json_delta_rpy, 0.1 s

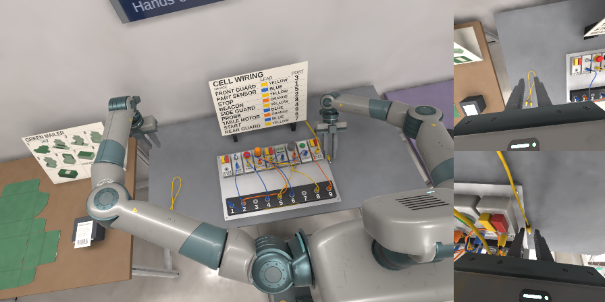R 519 -128 25, -67 8 -74, -12 -99 0, 26. L 599 624 278, 0 0 -100, 0 -100 0, 26. Base. Camera 29 250 1163, 47 7 -88, -13 -98 -15

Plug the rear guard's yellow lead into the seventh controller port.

{"right": {"position": {"x": 0.0, "y": -3.6, "z": 0.1}}}
